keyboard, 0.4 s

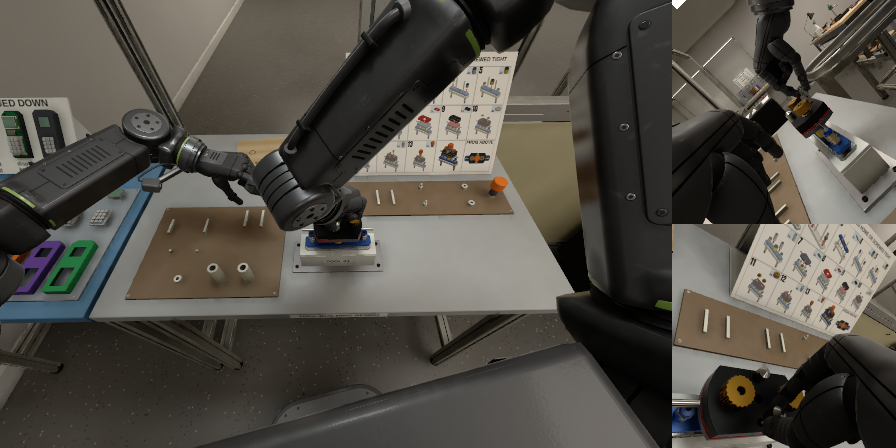R 1 384 288, 1 100 0, 56 -1 83, 0, tips 12 30 104, 13 48 105, 6 37 54, -8 34 49, -18 32 45. L -164 402 364, 43 90 -6, -89 43 12, 46, tips 12 1 103, 13 -79 103, 5 -36 62, -8 -33 55, -18 -32 50. Base. Head -13 53. Camera 535, 0 80 59, 100 0 0

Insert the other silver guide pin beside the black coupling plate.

R> d1 f1 x1 L> x1
